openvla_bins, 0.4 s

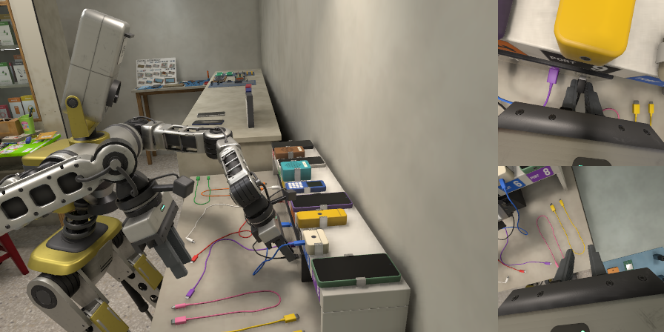R -116 166 619, 42 85 33, -3 37 -93, 27. L 102 221 917, 53 78 33, 5 36 -93, 15. Base. Camera 610, -6 -93 -37

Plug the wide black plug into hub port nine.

128 128 128 128 128 128 62 131 127 128 128 128 128 0 128 128 128
